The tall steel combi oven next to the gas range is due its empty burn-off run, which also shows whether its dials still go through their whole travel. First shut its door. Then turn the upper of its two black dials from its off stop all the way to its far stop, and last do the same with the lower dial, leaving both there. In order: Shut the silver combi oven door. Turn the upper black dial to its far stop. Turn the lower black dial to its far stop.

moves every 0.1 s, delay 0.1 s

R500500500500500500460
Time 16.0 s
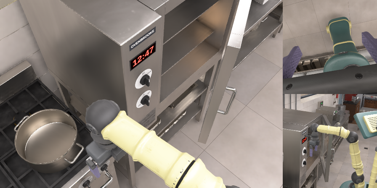C555 R478702336500600500571500571110e540654289

R504500504501500501460
R509501510503500503460
R514502514504500504460
R518503516504500505460
R520504518505500505460
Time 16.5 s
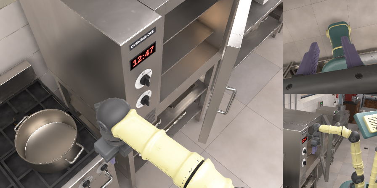C555 R483703341496600504570500571030e544653288

R522505520506500505500
R525505522507500506500
R528506524507500507500
R531507525507500508500
R532508526508500508500
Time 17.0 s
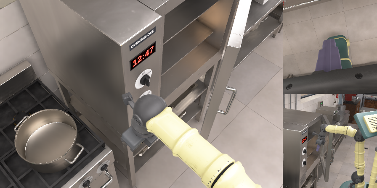C555 R496707353484597516570500571000e555651283

R534508527508500508500
R536509527508500508500
R537510527509500509500
R539510527509500509500
R540510528509500509500
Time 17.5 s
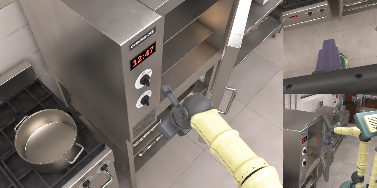C555 R516712368468590531570501571000e565651278

R541510528510501509500
R542510528510501509500
R543511527510500510500
R542511527510499510500
R541511527509500509500
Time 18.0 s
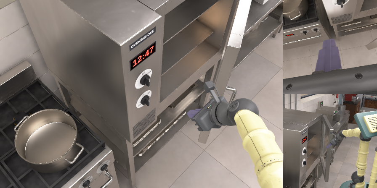C555 R540718383453575546571501571000e567651280

R540510528510500509500
R539509527511500510500
R538508527511500510500
R537508526510500509500
R534508525510500509500
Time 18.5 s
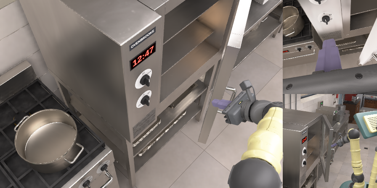C555 R564724399440554559570500571000e555657309

R531507523510500510500
R529505521509500510500e513523545
R527505521509500509500
R523505521509500508500
R520504520508501508500
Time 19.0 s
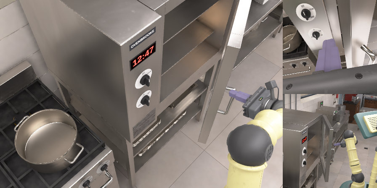C555 R579727411432532566570500571000e564669333

R518502518508501508500
R515501516508500508500
R511501516507500507500
R509501515506500507500
R507500513506500506500
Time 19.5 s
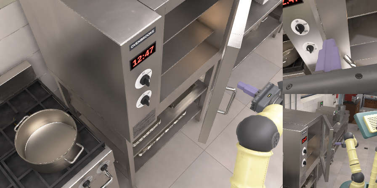C555 R587728421429512570570500571000e573679343

R505499512505500505500
R504499510504500505500
R503499509504501505500
R502498506503501503500
R501499502501500501500
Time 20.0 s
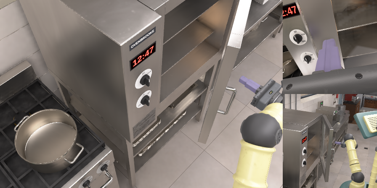C555 R589728426429501571571500571000e577684347

hold
hold
R497500503
R493500505
R490500506
R490500506
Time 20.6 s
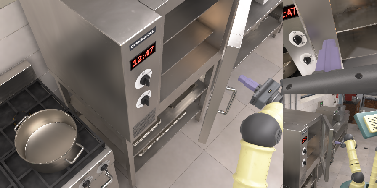C555 R588728427429501570570500571000e577684348

R491499506
R492499506
R492500505
R492500505
R491500505
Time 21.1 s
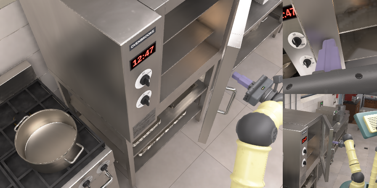C555 R583727430429500570570500571000e574684348

R490500504
R489500504
R488500504
R487500505
R486500506
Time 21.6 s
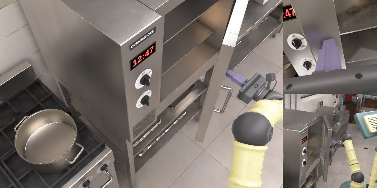C555 R577728433429501570570500571000e571683348

R485500506
R484500507
R483499507
R482499508
R481499508
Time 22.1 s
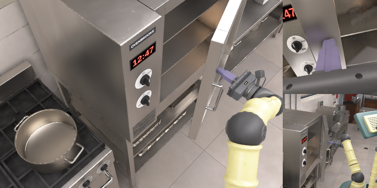C555 R568728437429501570570500571000e566683348

R481500509
R481500509
R482499509
R482499509
R482500509
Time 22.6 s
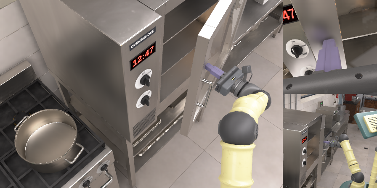C555 R558727442429501570570500571000e561683349

R482500510
R482499510
R482499510
R483500511
R483500511
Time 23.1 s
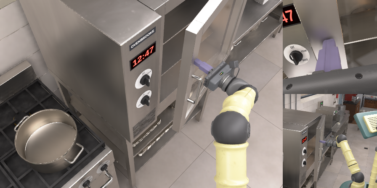C555 R549727448429501570570500571000e557684349

R484500511
R485500511
R485500510
R486499509
R487499509
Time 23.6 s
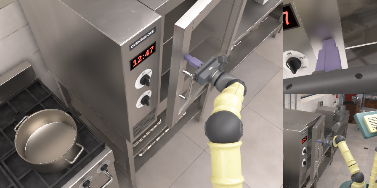C555 R539727454429501570570500571000e553687352

R488500509
R489500508
R490500507
R490500507
R491500507e493506503
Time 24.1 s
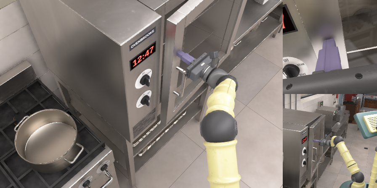C555 R533727459429501570570500571000e551689353

R493499507
R494499506
R494500504
R495500504
R495500504
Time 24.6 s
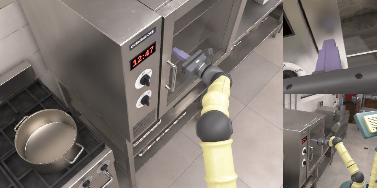C555 R529727462429501570570500571000e549692355

hold
hold
hold
R501498499
hold
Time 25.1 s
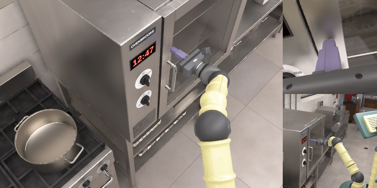C555 R528728463429501571571500571000e549693355

R498500501
R495500502
R496500503
R497500502
R498500502
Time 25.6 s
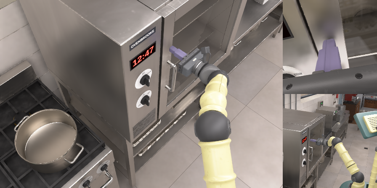C555 R527727464429501570570500571000e548693355

R498500503
R499500503
R499500502
R498500502
R497499502
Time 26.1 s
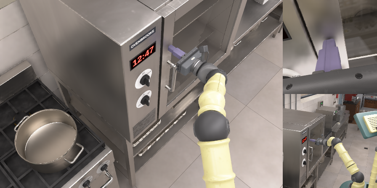C555 R525727466429501570570500571000e548694356

R497499502
R497499503
R498500503
R497500503
R496500504
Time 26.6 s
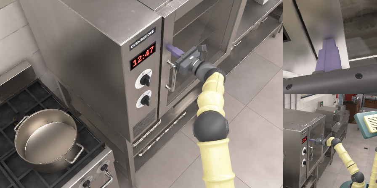C555 R524727467429501570570500571000e547695357

R495500505
R494500507
R493500508
R499501502
hold
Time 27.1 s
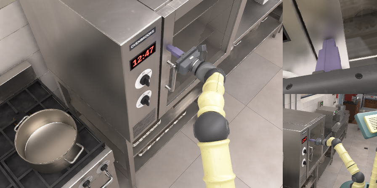C555 R524727467429500570570500571000e547696357

hold
hold
hold
R496501502
R499500499500500500535
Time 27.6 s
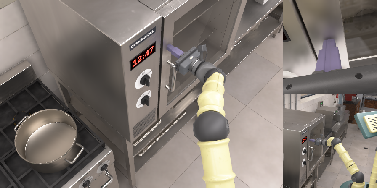C555 R524727467429500570570500571000e547695357

R503500495
R508501490
R511502484
R509504480
R505507477
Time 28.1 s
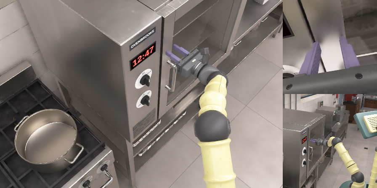C555 R527729461429500571571500571035e548691354

R501510475
R498512474
R493515472
R491516472
R489516472
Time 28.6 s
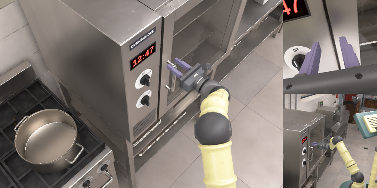C555 R527735449429500571571500571035e547686349

R484517475
R480519479
R480518483
R481515486500500500500
R483513489
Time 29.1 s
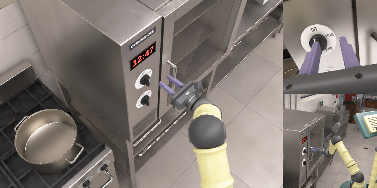C555 R517745435429500570570500571035e540685347

R484510493
R487508497
R490506500
R493504503
R495502503
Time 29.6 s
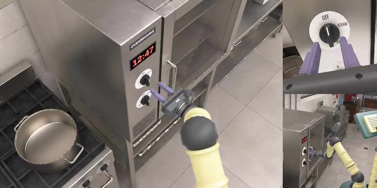C555 R510750433429500570570500571035e536687347

hold
R500500500
hold
hold
hold
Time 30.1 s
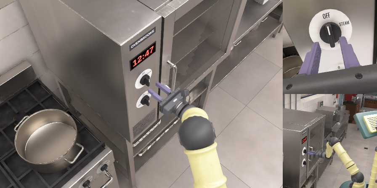C555 R508751434429500570570500571035e536688348

hold
R502499502
R504499502
hold
hold
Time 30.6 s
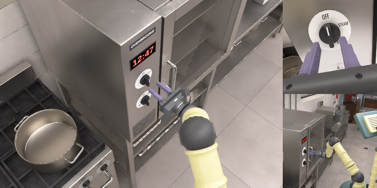C555 R509750434429500571571500571035e536688348

hold
R496500502
R493499505
R490499508
R490500508
